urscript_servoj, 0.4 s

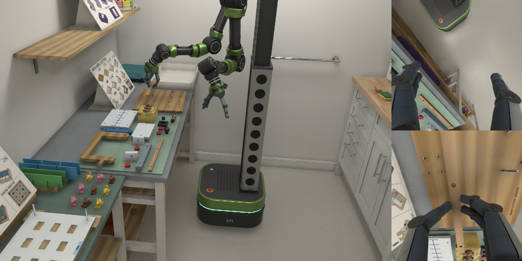R joints -33 16 79 -23 -60 -144, 563 44 119, 2 1 -100, -100 -3 -2, 13, tips 0 -17 145, 12 13 146, -12 13 146. L joints 65 -18 125 -38 -98 -113, 138 486 168, 0 -6 -100, -78 62 -3, 126, tips 0 75 145, 12 -74 147, -12 -74 147. Torso joints 816. Base. Camera 112 2234 949, 6 -89 -46, -100 -9 3
servoj([-0.5764, 0.2770, 1.3859, -0.4007, -1.0532, -2.5067]) # right
rq_move(230) # right
set_thumb([0.000, -0.017, 0.145]) # right
set_index([0.012, 0.013, 0.146]) # right
set_middle([-0.012, 0.013, 0.146]) # right
servoj([1.1314, -0.3064, 2.1758, -0.6580, -1.7018, -1.9662]) # left
rq_move(0) # left
set_thumb([0.000, 0.075, 0.145]) # left
set_index([0.012, -0.074, 0.147]) # left
set_middle([-0.012, -0.074, 0.147]) # left
set_torso([0.816])
set_base([0.000, 0.000, 0.0000])

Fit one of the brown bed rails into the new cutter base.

servoj([-0.5771, 0.2781, 1.3844, -0.4022, -1.0537, -2.5061]) # right
rq_move(255) # right
set_thumb([0.000, -0.002, 0.139]) # right
set_index([0.012, 0.000, 0.141]) # right
set_middle([-0.012, 0.000, 0.141]) # right
servoj([1.1317, -0.3051, 2.1744, -0.6574, -1.7023, -1.9668]) # left
set_base([0.001, -0.008, 0.0002])
